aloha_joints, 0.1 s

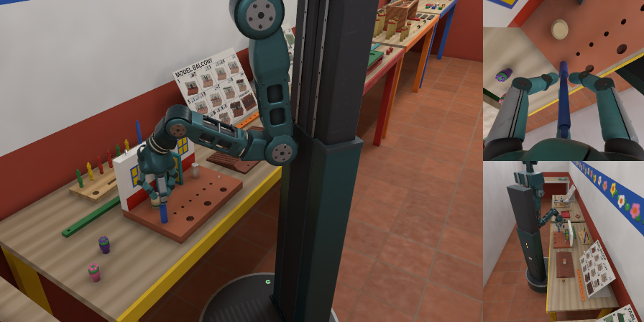R joints 12 -17 134 -12 -78 -164, 320 -74 122, -1 -1 -100, -87 49 0, 22, tips 0 -19 153, 17 10 152, -17 10 153. Torso joints 730. Base. Camera 424 821 774, -30 -79 -53, -94 35 0
[0.206, -0.297, 2.330, -0.208, -1.367, -2.863, 0.15, 0.000, -0.019, 0.153, 0.017, 0.010, 0.152, -0.017, 0.010, 0.153, 0.730, 0.000, 0.000, 0.000]

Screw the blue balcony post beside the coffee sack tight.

[0.224, -0.304, 2.333, -0.179, -1.347, -2.890, 0.15, 0.000, -0.019, 0.153, 0.017, 0.010, 0.153, -0.017, 0.010, 0.153, 0.730, 0.000, 0.000, 0.000]
